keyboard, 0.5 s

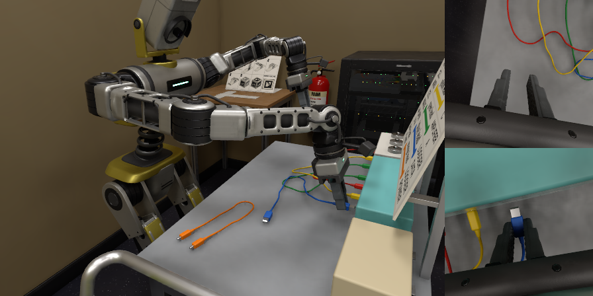R 272 393 627, 26 95 -15, -51 0 -86, 15. L 280 264 1023, 25 96 -14, -51 1 -86, 25. Base. Camera 1292, -1 37 93, 100 3 0

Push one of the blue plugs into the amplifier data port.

R> d4 r1 s1 x15
